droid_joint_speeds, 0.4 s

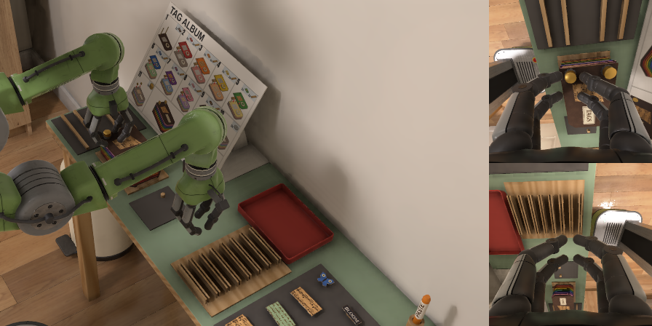R joints 1 -26 85 44 135 128 -50, 475 -203 159, 0 0 -100, -100 -7 0, 8, tips 19 -12 146, 18 12 146, -18 12 147, -18 -12 147. L joints 1 -17 49 69 44 -126 -140, 457 203 78, 0 0 -100, 100 -6 0, 24, tips 18 21 147, 18 -20 147, -18 -20 146, -18 20 146. Torso joints 790. Base. Camera -11 -1001 1239, 43 58 -70, 84 -53 8

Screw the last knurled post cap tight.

[0.00, -0.02, 0.04, -0.03, 0.01, -0.01, 0.01, 0.94, 0.000, 0.000, 0.000, 0.000, 0.000, 0.000, 0.000, 0.000, 0.000, 0.000, 0.000, 0.000, 0.04, 0.05, 0.15, -0.25, -0.06, 0.10, 1.97, 0.81, 0.000, 0.000, 0.000, 0.000, 0.000, 0.000, 0.000, 0.000, 0.000, 0.000, 0.000, 0.000, -0.003, 0.000, 0.000, 0.000]
